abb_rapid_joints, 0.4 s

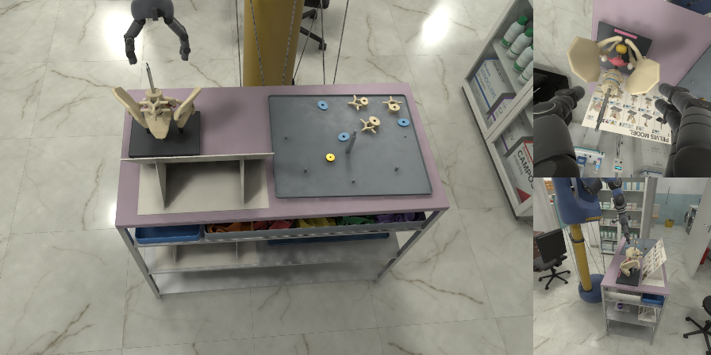R joints 40 144 -87 134 -29 0 22, 144 -767 1228, 21 -16 -96, 43 90 -6, 122, tips 0 -75 177, 15 70 178, -15 70 178. Torso joints 946. Base. Camera 1012 -1222 2159, -34 38 -86, 67 74 6
MoveAbsJ [39.8,143.8,-87.2,134.5,-29.2,-0.5,21.6], vmax, fine, tool0;
g_MoveTo 122.3;
Set_thumb [0.0,-74.8,177.1];
Set_index [15.2,70.1,178.4];
Set_middle [-15.2,69.9,178.4];
Set_torso [945.7];
Set_base [0.0,0.0,0.0];

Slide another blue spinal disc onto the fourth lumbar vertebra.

MoveAbsJ [31.3,136.3,-78.1,139.3,-35.5,-1.6,9.4], vmax, fine, tool0;
g_MoveTo 96.0;
Set_thumb [0.0,-63.4,177.2];
Set_index [15.2,52.8,178.4];
Set_middle [-15.2,52.6,178.3];
Set_base [-0.1,0.0,0.0];
